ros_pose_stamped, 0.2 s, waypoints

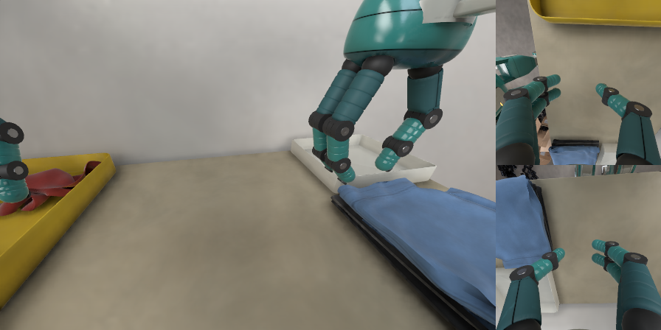R 337 -172 199, 0 -1 -100, -1 100 -1, 40, tips 0 -29 146, 12 28 147, -12 28 146. L 336 171 188, 0 -1 -100, 100 0 0, 53, tips 0 35 146, 12 -34 147, -12 -35 146. Base. Head -11 29. Camera 198 -17 284, 86 -18 -48, -20 -98 0
right_pose: {position: {x: 0.3371, y: -0.1717, z: 0.1989}, orientation: {x: 0.004, y: -1.000, z: 0.006, w: 0.002}}
right_gripper: {position: 0.0401}
right_thumb: {thumb_x: 0.0000, thumb_y: -0.0291, thumb_z: 0.1460}
right_index: {index_x: 0.0115, index_y: 0.0281, index_z: 0.1470}
right_middle: {middle_x: -0.0115, middle_y: 0.0281, middle_z: 0.1461}
left_pose: {position: {x: 0.3357, y: 0.1709, z: 0.1884}, orientation: {x: 0.706, y: 0.708, z: -0.002, w: 0.001}}
left_gripper: {position: 0.0526}
left_thumb: {thumb_x: 0.0000, thumb_y: 0.0352, thumb_z: 0.1458}
left_index: {index_x: 0.0115, index_y: -0.0343, index_z: 0.1467}
left_middle: {middle_x: -0.0115, middle_y: -0.0347, middle_z: 0.1464}
base: {forward: 0.0000, left: 0.0000, turn_left: 0.000}
head: {pan: -0.200, tilt: 0.499}

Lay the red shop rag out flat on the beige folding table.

right_pose: {position: {x: 0.3369, y: -0.1726, z: 0.1991}, orientation: {x: 0.000, y: -1.000, z: 0.005, w: 0.000}}
right_gripper: {position: 0.0408}
right_thumb: {thumb_x: 0.0000, thumb_y: -0.0288, thumb_z: 0.1460}
right_index: {index_x: 0.0115, index_y: 0.0278, index_z: 0.1470}
right_middle: {middle_x: -0.0115, middle_y: 0.0277, middle_z: 0.1465}
left_pose: {position: {x: 0.3357, y: 0.1698, z: 0.1890}, orientation: {x: 0.705, y: 0.709, z: 0.001, w: -0.005}}
left_gripper: {position: 0.0531}
left_thumb: {thumb_x: 0.0000, thumb_y: 0.0347, thumb_z: 0.1451}
left_index: {index_x: 0.0115, index_y: -0.0349, index_z: 0.1465}
left_middle: {middle_x: -0.0115, middle_y: -0.0348, middle_z: 0.1464}
base: {forward: 0.0052, left: 0.0180, turn_left: 0.002}
head: {pan: -0.200, tilt: 0.501}
